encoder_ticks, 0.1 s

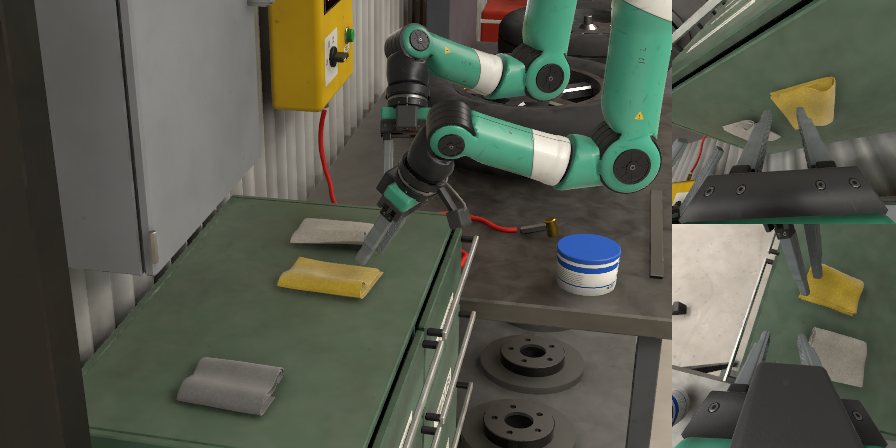R joints -14 0 114 -147 97 121, 274 2 1021, 8 58 -81, 99 -14 0, 40. L joints 0 -5 114 -161 84 143, 336 121 989, 40 -32 -86, 63 78 0, 36. Torso joints 462. Base. Camera 463 1582 1693, -5 -91 -41, -100 6 -2
1894,2045,3343,378,3153,3421,40,2049,1989,3347,217,3008,3675,36,462,0,0,2048

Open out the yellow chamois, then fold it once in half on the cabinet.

1894,2045,3342,378,3153,3420,40,2051,1988,3323,211,2992,3645,36,462,0,0,2048
